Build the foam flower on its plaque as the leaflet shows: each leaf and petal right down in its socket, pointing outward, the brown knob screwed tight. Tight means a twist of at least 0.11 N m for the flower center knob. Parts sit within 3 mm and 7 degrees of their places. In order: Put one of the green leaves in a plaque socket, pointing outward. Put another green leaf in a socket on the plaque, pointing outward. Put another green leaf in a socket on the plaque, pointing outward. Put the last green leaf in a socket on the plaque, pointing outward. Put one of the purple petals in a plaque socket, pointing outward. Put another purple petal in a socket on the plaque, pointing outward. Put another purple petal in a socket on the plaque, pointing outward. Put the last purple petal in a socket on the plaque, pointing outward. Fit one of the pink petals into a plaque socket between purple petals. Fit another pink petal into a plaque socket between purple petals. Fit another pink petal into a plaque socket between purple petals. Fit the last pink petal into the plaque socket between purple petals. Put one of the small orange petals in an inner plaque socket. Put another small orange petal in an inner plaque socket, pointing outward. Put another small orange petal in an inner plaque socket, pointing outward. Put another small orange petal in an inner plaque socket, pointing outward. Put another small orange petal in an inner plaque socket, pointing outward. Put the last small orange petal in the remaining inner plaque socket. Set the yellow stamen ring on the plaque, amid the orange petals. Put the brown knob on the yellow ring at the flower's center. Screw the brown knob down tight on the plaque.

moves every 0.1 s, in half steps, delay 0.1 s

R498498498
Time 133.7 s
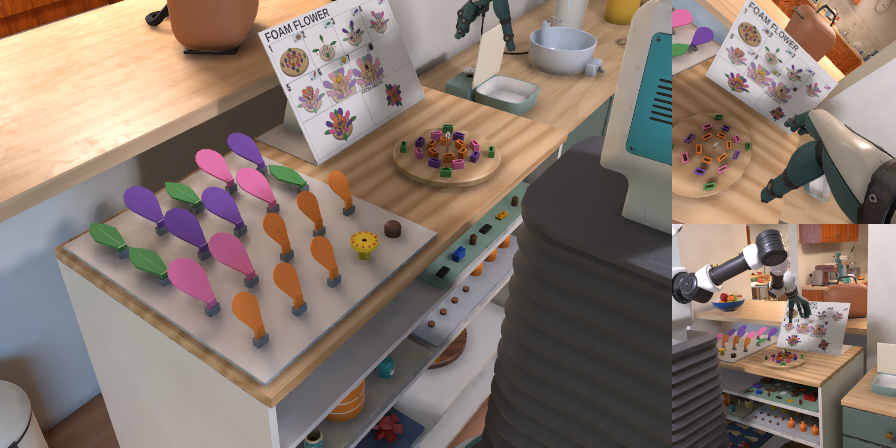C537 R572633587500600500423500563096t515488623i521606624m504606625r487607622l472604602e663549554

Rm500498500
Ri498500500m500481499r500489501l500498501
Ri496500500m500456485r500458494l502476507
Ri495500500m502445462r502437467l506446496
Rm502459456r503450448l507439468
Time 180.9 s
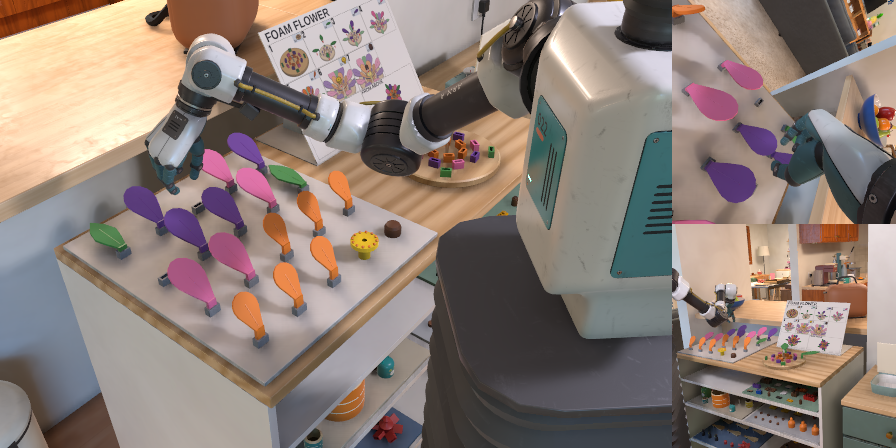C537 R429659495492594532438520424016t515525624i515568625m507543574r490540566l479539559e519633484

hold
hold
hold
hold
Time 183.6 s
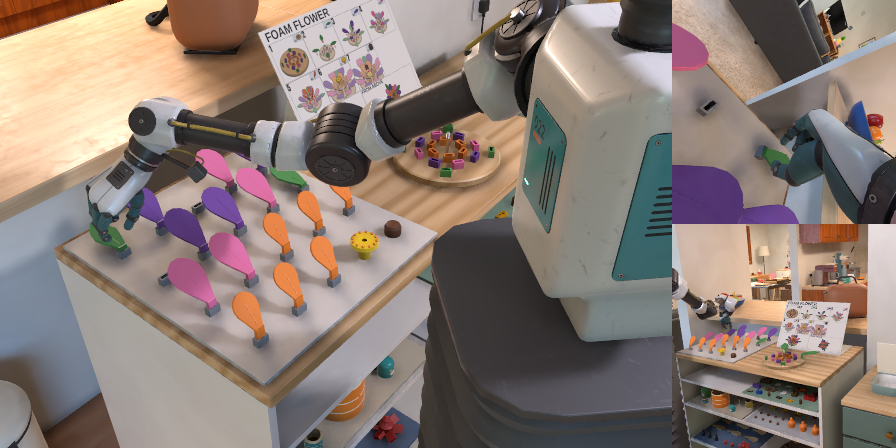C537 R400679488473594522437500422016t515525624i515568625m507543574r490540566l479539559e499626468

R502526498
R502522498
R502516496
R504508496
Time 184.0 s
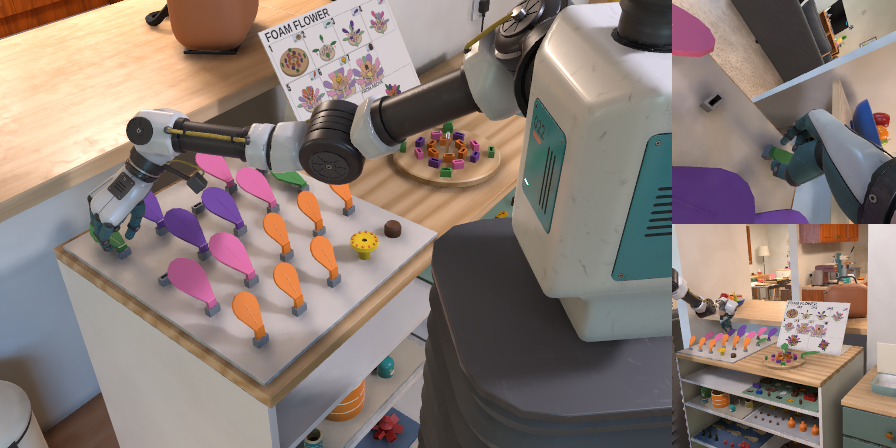C537 R399684488474594522437500422016t515525624i515568625m507543574r490540566l479539559e497624467

R504502498
hold
R502496498
hold
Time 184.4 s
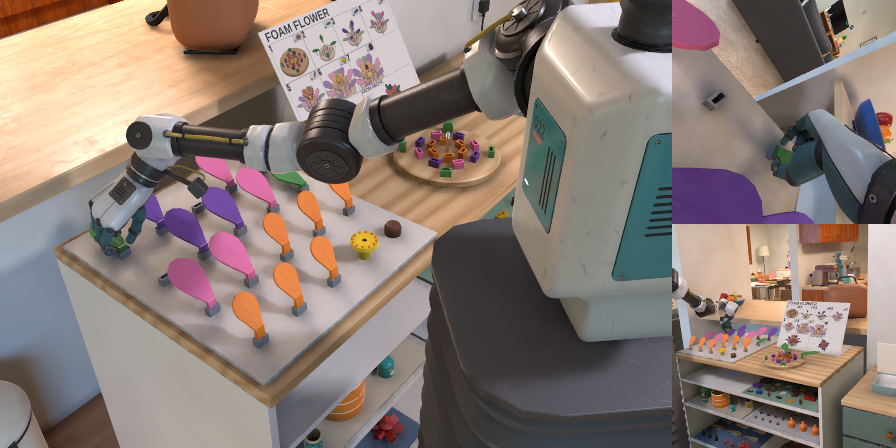C537 R399686488474594522437500422016t515525624i515568625m507543574r490540566l479539559e497623466

Rt500504500i500495500
hold
Rt500504500i500495500
Rt500503500i501495500
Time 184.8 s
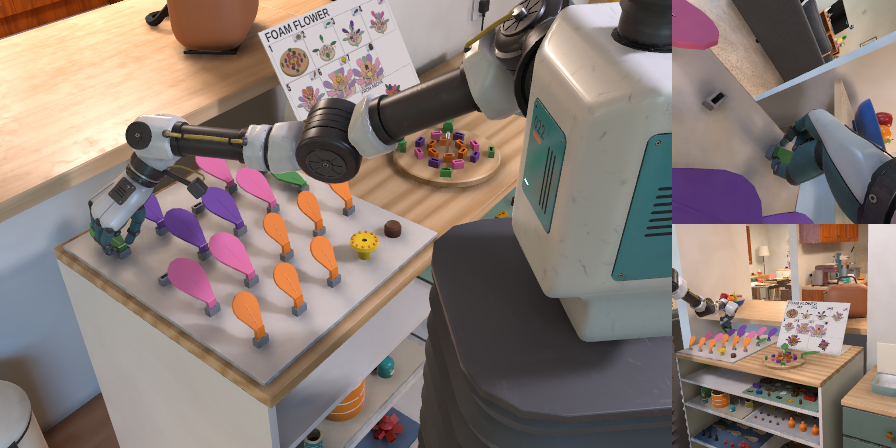C537 R399686488474594522437500422011t515528624i515565625m507543574r490540566l479539559e496623466

Rt500503500i501495500
Rt500498500i501495500
Rt500502499i500497499
Rt501509498i501492497m500500498r500501498l500501499
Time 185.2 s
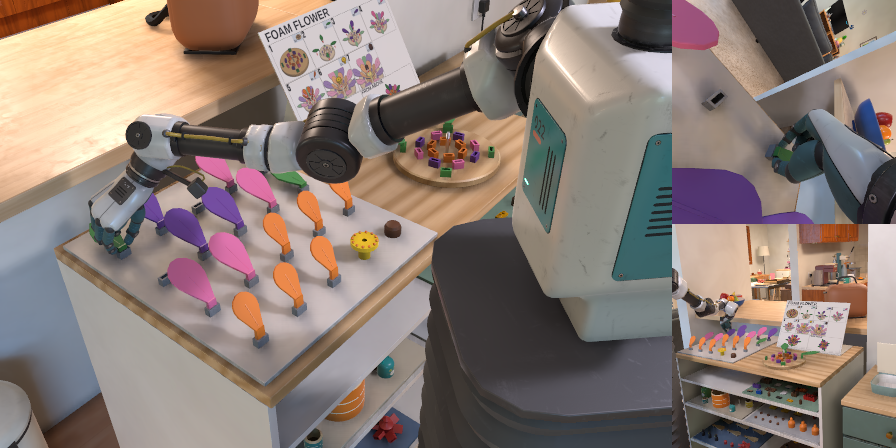C537 R399686488473594522437500422008t515529624i516561626m506543574r490540566l479539559e496623466

Rt501516496i502487495m500500497r500500497l501500497
Rt501517495i502486495m500500497l501500497
Rt501517495i502485495m500500497r500500497l501500497
Rm500500497r500500497l500500497
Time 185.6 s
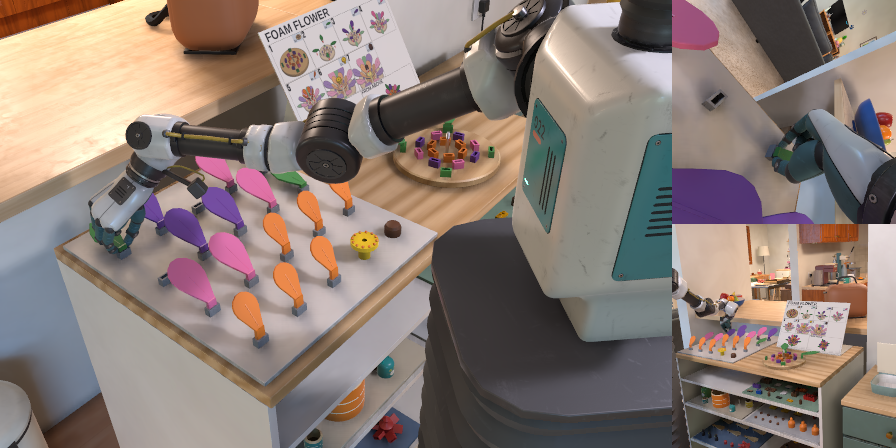C537 R399686488474594522437500422006t516531624i516559625m507543571r490540564l479539557e496623466

Ri503484494m500500497
Rt501517495m500500497r500500497l500500498
Ri503483494m500500497l500501498
Rt501518494m500500497r500501497
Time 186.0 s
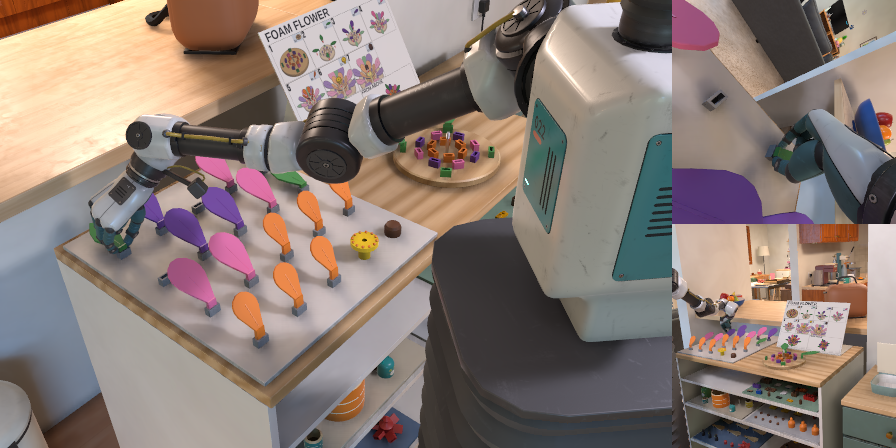C537 R399686488474594522437500422005t516531624i516559625m507544568r491540561l479539554e496623466

R502492498m500500497l500501498
R502490498
R502484500t501517494i502483493m500501498r499501499l500501499
R504480500
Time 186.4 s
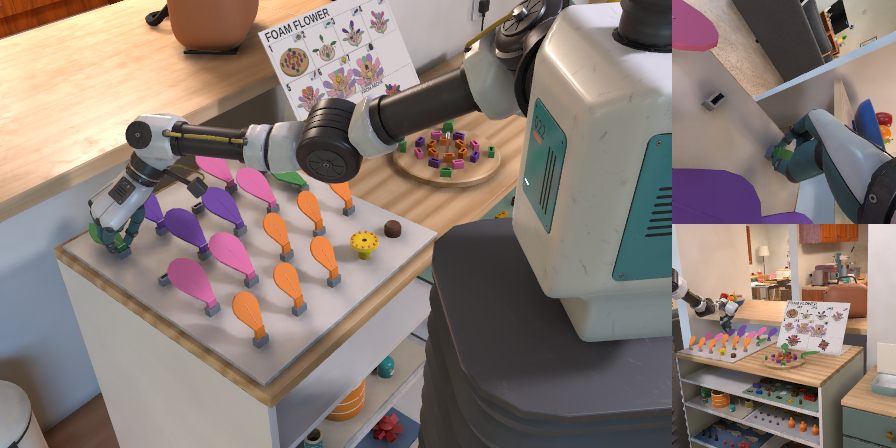C537 R399686488474594522437500422005t516532624i517559626m507544564r491541557l479540552e496623466

R504476500
R504474498m500501499r500501499l500501499
R506474497
R504472494
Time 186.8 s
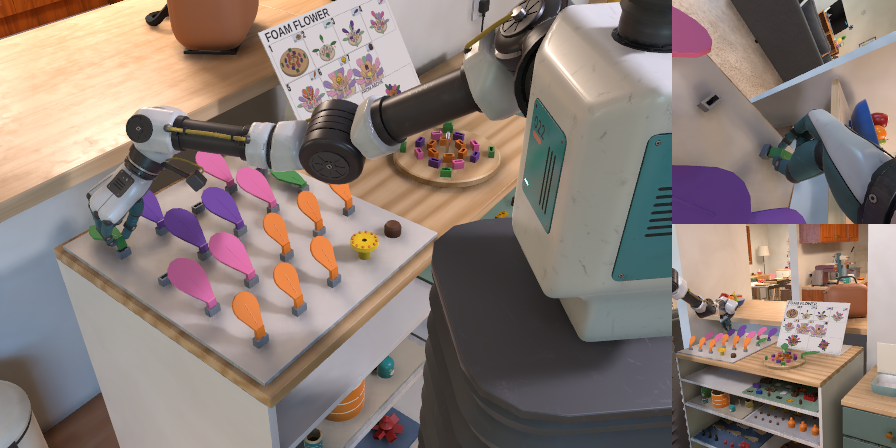C537 R399682488473594522437500422004t516533624i516558625m507545563r490542557l478541551e498624467

R504462496498502500500t501511497i502489496r500501499
R504452496498504500500t500507498i501493498
R510442501498510498500
R516438503497516494500i501493498
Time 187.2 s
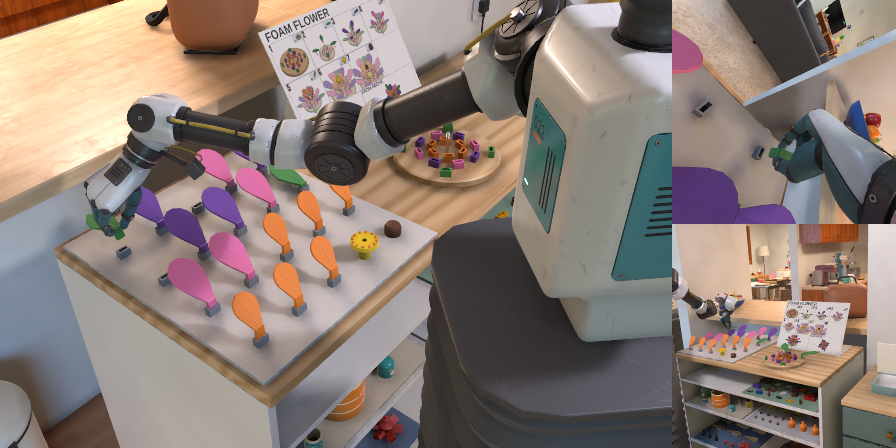C537 R400675488474594521436499423005t516532624i516558625m507545562r490543556l478542550e500626469

R519442508493524491500
R523452508491532491500
R525466508489536491500
R527474510489538491500
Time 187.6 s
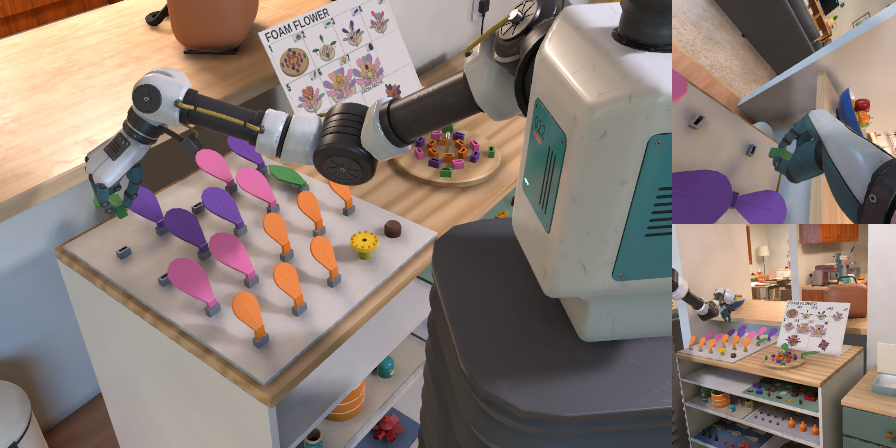C537 R403665489482596521425500434005t515532624i516559625m507545562r490543556l478542550e503628471

R525480510489538491500t501507499l500500501
R527484510491538491500
R525486510491536491500
R527490512491538493500
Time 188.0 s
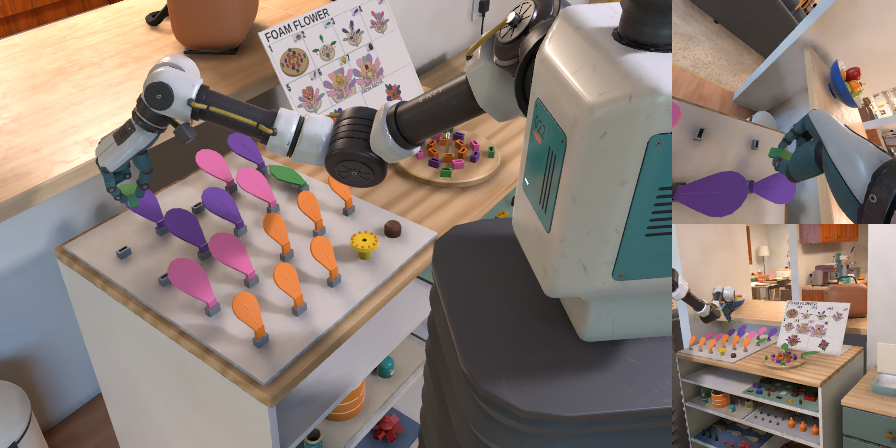C537 R408661492493598517410501456005t515532624i516559625m507545562r490543556l478542551e507631474

R527490512490538495500
R527490510490538495500
R523490508490534495500
R521494508492530495500
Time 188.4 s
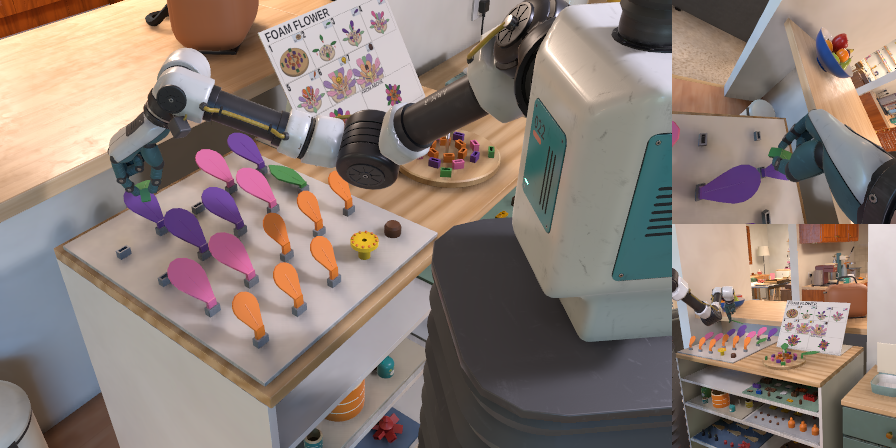C537 R413660494499599512403502477005t516532624i516559625m507545562r490543556l478542551e511633476

R518494505494524498500
R514496503496518498500
R510496503498510498500
hold
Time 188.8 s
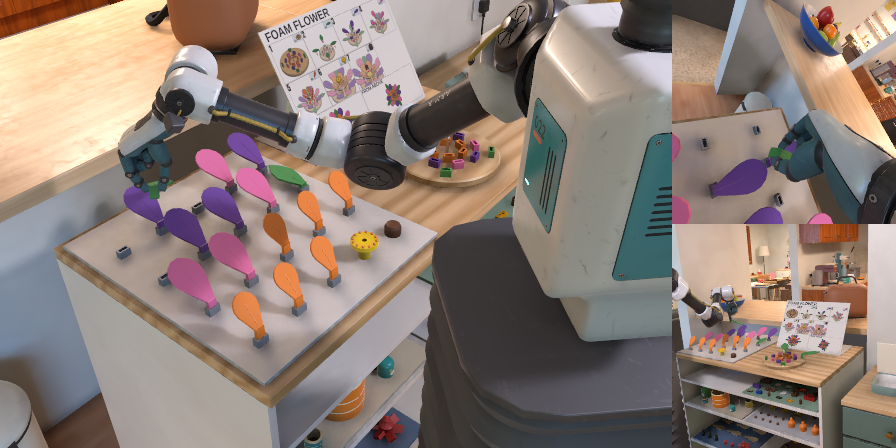C537 R417660495504600506400504497005t516532624i516559625m507545562r490543556l478542551e513634477

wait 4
R502496496
hold
hold
hold
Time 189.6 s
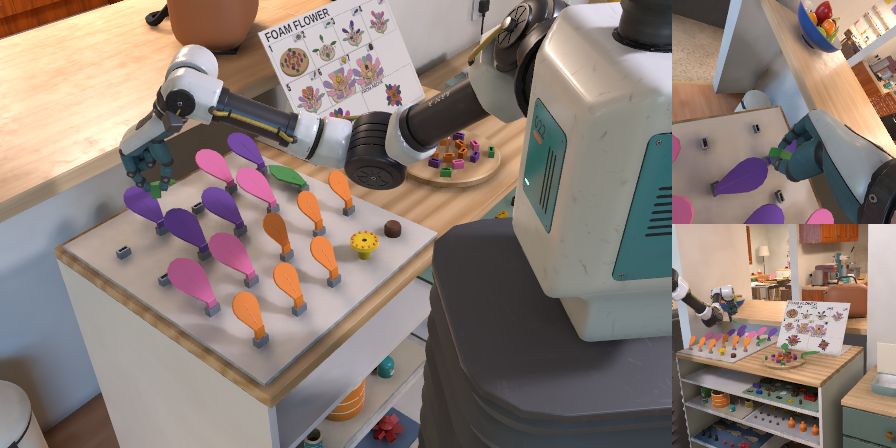C537 R417660496505600505400505500005t516532624i516559625m507545562r490543556l478542551e513634477

B500500498
B501501490
B501502478
B502504466
R502494498 B502505455
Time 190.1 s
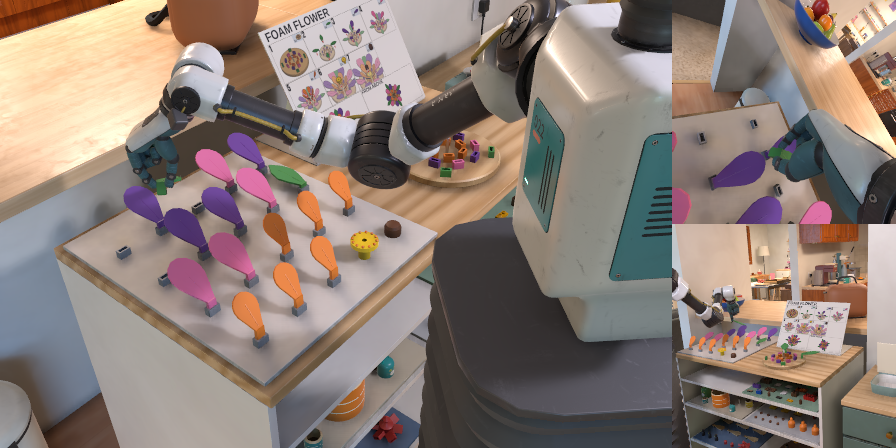C537 R420660500505600505400505503005t516532624i516559625m507545562r490543556l478542551e516634478

B503505446
B503506438
B504507431
B504507426
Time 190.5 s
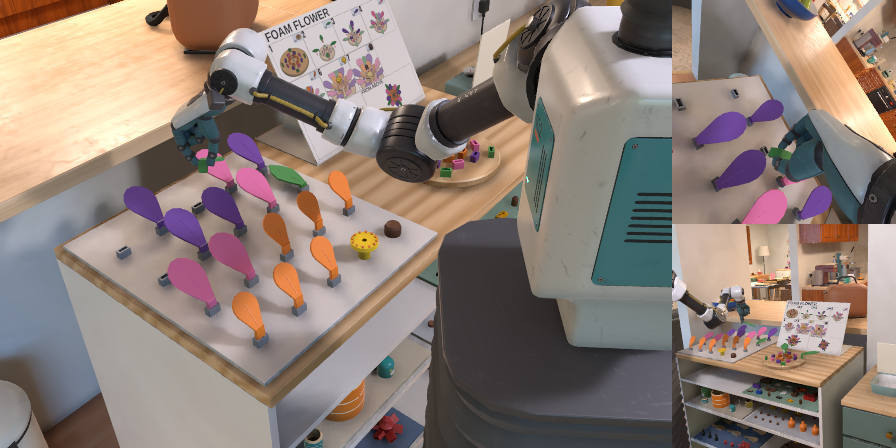C537 R438660519506600504402505518005t516532624i516559625m507545562r490543556l478542551e529634483

B504507423
B504508421
B504508421
B504507424
